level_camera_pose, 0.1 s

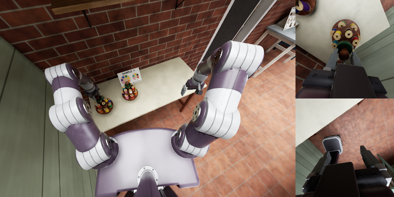R 296 609 406, 0 100 0, 100 0 10, 94. L -423 730 447, -8 100 6, -45 2 -89, 41. Base. Camera 1741, 0 86 51, 100 0 0
R574652351500600500600500510094 L394682362492600506455502411041 B500500500

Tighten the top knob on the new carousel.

R574652352500600500600500510094 L394682362491600501504502400041
